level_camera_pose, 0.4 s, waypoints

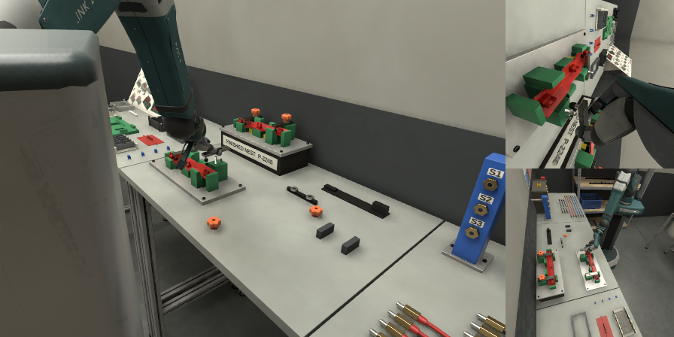R -99 340 860, 62 61 50, -62 0 78, 7, tips 15 31 124, 15 61 125, 7 45 62. Base. Camera 445, 1 42 91, 100 -3 0
R475585465562561550438500578007t500500500i500500500m500500500 B500500500

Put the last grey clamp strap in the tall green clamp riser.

R472587468561561551436500577000t502516495i502486495
